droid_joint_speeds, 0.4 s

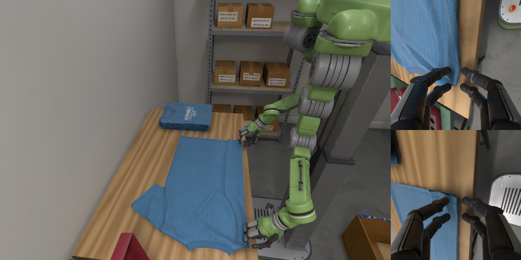R joints -26 -56 18 110 149 53 20, 263 -165 26, 50 1 -87, -87 -2 -50, 23, tips 19 -20 147, 18 19 147, -18 20 147, -18 -19 147. L joints 79 -25 14 97 59 -97 -51, 250 434 27, 50 1 -87, -87 -2 -50, 18, tips 18 18 147, 18 -17 147, -18 -16 146, -18 17 146. Torso joints 836. Base. Camera 397 891 868, 12 -80 -59, -99 -14 0

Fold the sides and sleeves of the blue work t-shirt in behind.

[0.07, 0.01, -0.17, 0.45, 0.07, 0.50, -0.41, 0.69, 0.000, -0.013, 0.001, 0.000, 0.015, 0.001, 0.000, 0.014, 0.001, 0.000, -0.014, 0.000, -0.04, -0.17, 0.28, 0.17, -0.04, -0.34, 0.33, 0.73, 0.000, 0.013, 0.000, 0.000, -0.011, 0.000, 0.000, -0.012, 0.000, 0.000, 0.012, 0.000, -0.007, 0.000, 0.000, 0.000]
